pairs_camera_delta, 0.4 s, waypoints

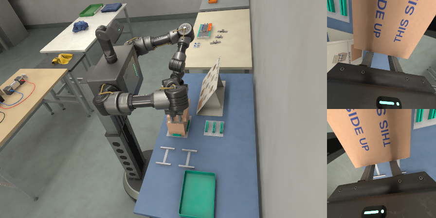R 82 73 1414, 17 72 68, 96 3 -27, 40. L 127 -69 1554, 18 71 69, -96 -2 28, 40. Base. Camera 1222, -17 -71 -69

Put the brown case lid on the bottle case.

R: position x=-13 y=+4 z=+25 rotation rx=+0.9 ry=+0.0 rz=+0.2 grip=-1 | L: position x=-11 y=+11 z=+18 rotation rx=-0.1 ry=+0.4 rz=+0.6 grip=-1 | base forward=+0 left=+0 turn_left=+0.0
